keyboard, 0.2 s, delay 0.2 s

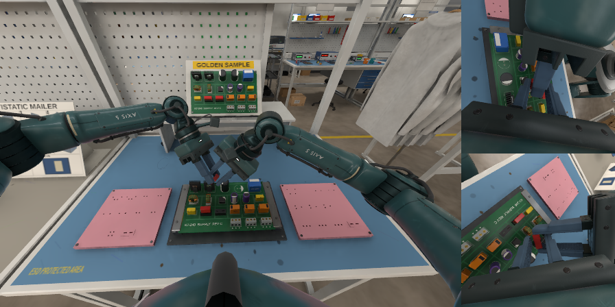R -43 334 304, -62 79 0, -71 -56 43, 26. L -52 332 307, 47 79 -40, -33 -26 -91, 29. Base. Camera 478, 0 63 78, 100 0 0

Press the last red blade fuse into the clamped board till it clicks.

R> x26 L> x28
